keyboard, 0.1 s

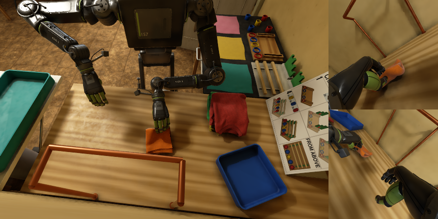R -292 659 466, 11 99 -5, 33 -9 -94, 50, tips 15 14 124, 21 79 125, 4 80 125, -13 80 121, -27 82 110. L -28 757 344, 6 87 -49, -10 50 86, 4, tips 17 -43 121, 21 -64 126, 4 -61 125, -13 -57 122, -28 -58 110. Base. Camera 812, 0 86 52, 100 0 0

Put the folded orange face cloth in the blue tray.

L> r8 s3 k1 x4
